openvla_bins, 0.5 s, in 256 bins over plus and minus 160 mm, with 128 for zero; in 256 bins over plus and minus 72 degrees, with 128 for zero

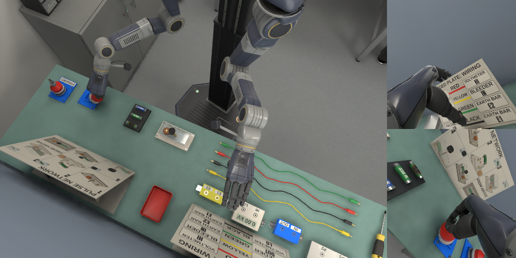R -411 -153 1224, -25 27 93, -20 92 -33, 0, tips 16 39 123, 17 49 124, 6 45 63, -10 43 56, -22 42 51. L 110 186 844, -11 75 65, 23 -62 75, 96, tips 15 12 123, 21 -106 124, 4 -106 125, -13 -107 122, -28 -104 102. Base. Camera 1181, -2 -34 -94

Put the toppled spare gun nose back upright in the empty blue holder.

109 118 116 126 136 125 0 128 127 129 128 129 128 128 127 134 128 126 133 128 127 132 128 128 128 128 128 128 255 128 128 128 128 128 128 128 128 128 128 128 128 128 128 128 128 128 128
